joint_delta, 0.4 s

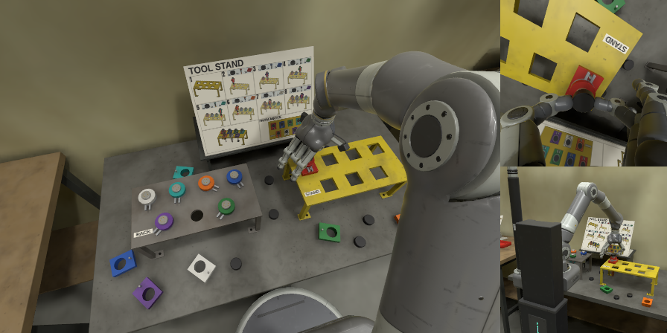R joints 18 33 2 96 -16 61 -146, 609 -157 194, 0 2 -100, -39 92 2, 32, tips 0 -29 158, 30 94 176, 0 26 160, -30 95 176. Torso joints 756. Base. Camera 222 151 839, 52 -14 -84, -27 -96 0

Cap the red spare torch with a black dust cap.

R501504500501502494501485t500506498i500500500m500492497r500500500 B500500500
